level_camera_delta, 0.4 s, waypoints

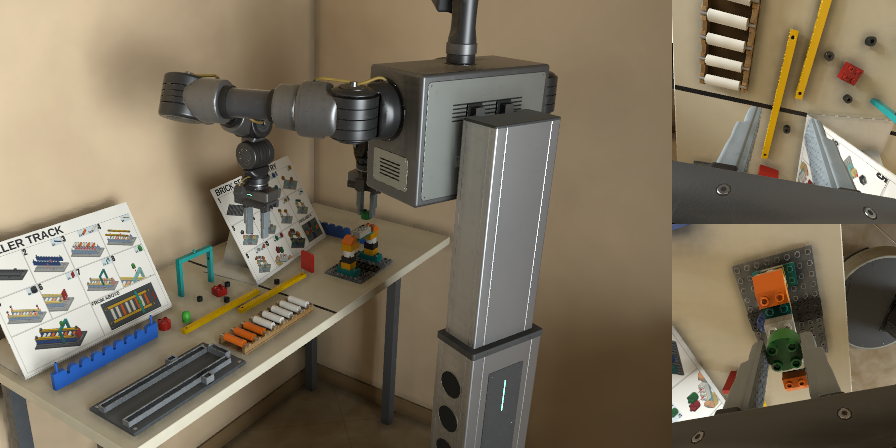R 101 679 1866, 0 100 1, 83 1 -56, 30. L -195 646 1617, 0 100 0, -82 0 57, 41. Base. Camera 855, 1 36 93, 100 -2 0

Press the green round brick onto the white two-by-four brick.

R477517471500499500490 L500500500 B500500500
